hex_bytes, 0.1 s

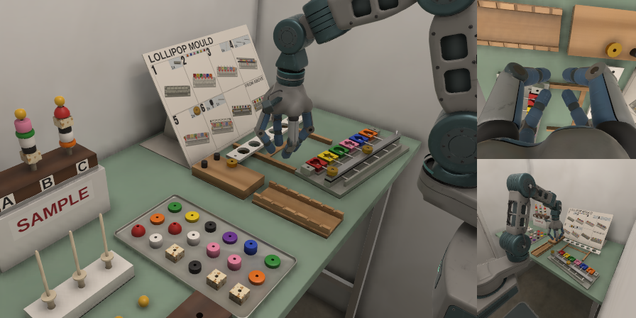R 125 483 858, 0 100 0, -22 0 97, 33, tips 0 -26 158, 26 0 157, 0 26 157, -26 0 157. Base. Camera 1434, 2 52 85, 100 -4 0

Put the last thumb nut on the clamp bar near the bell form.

83C82180080180070FCB1800800800800800800800800800800800800800800800
